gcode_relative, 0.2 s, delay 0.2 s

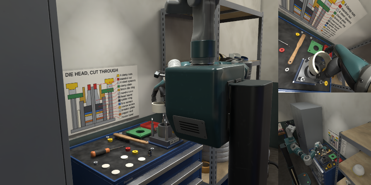R 479 -314 233, 1 0 -100, 98 -21 1, 86, tips 15 -4 125, 24 96 125, 6 97 125, -10 42 56, -22 42 51. Base. Camera -296 634 496, 69 -70 -16, -72 -70 -4

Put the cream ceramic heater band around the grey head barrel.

G91 G1 X-0.4 Y-0.4 Z-22.0 A0.0 B0.0 C0.0 S71.0
